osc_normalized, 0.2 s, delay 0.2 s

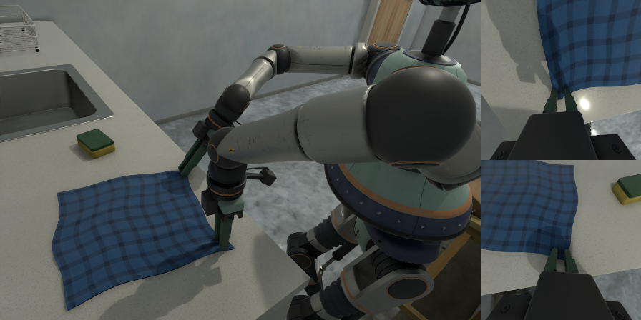R 540 64 926, 49 31 -82, 53 -85 0, 13. L 405 268 924, 0 0 -100, 54 -84 0, 14. Camera 361 680 1431, 5 -81 -59, -99 -13 9

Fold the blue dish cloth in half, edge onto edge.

[0.002, 0.005, 0.000, 0.001, 0.006, -0.002, 1.00, -0.002, 0.002, 0.000, -0.005, 0.007, -0.001, 1.00]
